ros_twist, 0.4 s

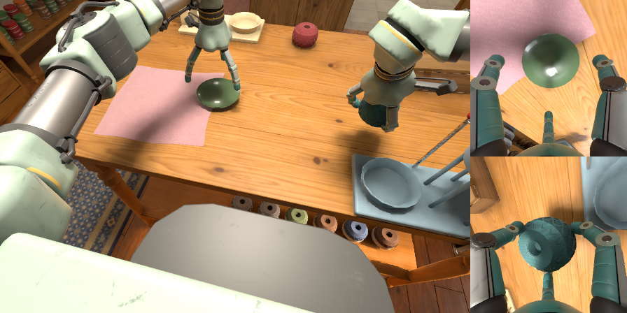R 573 -215 932, 35 -30 -89, -64 62 -46, 82, tips 0 -52 147, 41 22 147, -42 23 147. L 654 208 896, 0 0 -100, 100 0 0, 142, tips 0 82 147, 71 -41 147, -71 -41 147. Camera 97 16 1334, 54 13 -83, 23 -97 0

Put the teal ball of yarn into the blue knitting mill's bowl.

right_twist: {linear: {x: -0.157, y: -0.042, z: -0.010}, angular: {x: 0.06, y: 0.07, z: -0.60}}
right_gripper: {position: 0.067}
right_thumb: {thumb_x: 0.000, thumb_y: 0.000, thumb_z: 0.000}
right_index: {index_x: 0.000, index_y: 0.000, index_z: 0.000}
right_middle: {middle_x: 0.000, middle_y: 0.000, middle_z: 0.000}
left_twist: {linear: {x: 0.000, y: 0.000, z: 0.000}, angular: {x: 0.00, y: 0.00, z: 0.00}}
left_gripper: {position: 0.142}
left_thumb: {thumb_x: 0.000, thumb_y: 0.000, thumb_z: 0.000}
left_index: {index_x: 0.000, index_y: 0.000, index_z: 0.000}
left_middle: {middle_x: 0.000, middle_y: 0.000, middle_z: 0.000}
